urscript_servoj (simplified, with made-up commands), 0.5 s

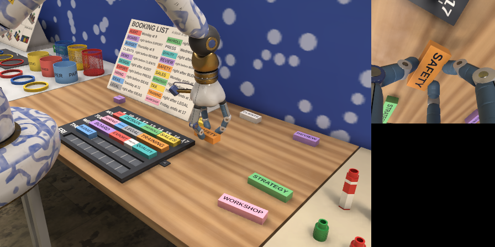R joints 26 47 5 93 -3 33 -18, 560 -192 79, 13 -1 -99, 99 -4 13, 33, tips 0 -30 147, 18 12 147, -19 12 147. Torso joints 565. Base. Camera -108 -722 514, 66 61 -44, 68 -73 1
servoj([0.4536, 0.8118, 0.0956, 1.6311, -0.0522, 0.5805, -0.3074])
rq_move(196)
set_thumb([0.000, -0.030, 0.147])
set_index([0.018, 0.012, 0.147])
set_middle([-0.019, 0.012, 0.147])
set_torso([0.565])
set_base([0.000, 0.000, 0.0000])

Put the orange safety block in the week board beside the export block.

servoj([0.2826, 0.6263, 0.0670, 1.9981, -0.0531, 0.4135, -0.1565])
rq_move(222)
set_thumb([0.000, -0.020, 0.144])
set_index([0.015, 0.005, 0.145])
set_middle([-0.016, 0.006, 0.145])
